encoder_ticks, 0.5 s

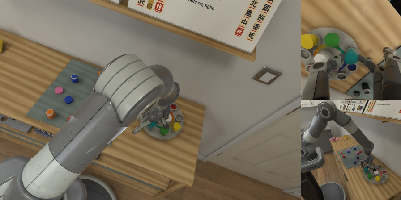R joints 36 39 12 105 -24 44 -153, 539 -240 82, -1 0 -100, -56 83 1, 34, tips 0 -29 176, 30 101 174, 0 28 178, -30 95 176. Torso joints 804. Base. Camera 85 -201 926, 57 1 -82, 29 -94 19
2461,2491,2186,3241,1774,2552,312,34,0,-29,176,30,101,174,0,28,178,-30,95,176,804,0,0,2048

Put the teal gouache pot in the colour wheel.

2458,2500,2184,3241,1774,2541,318,19,0,-17,172,30,100,174,0,7,171,-30,95,176,804,0,0,2048
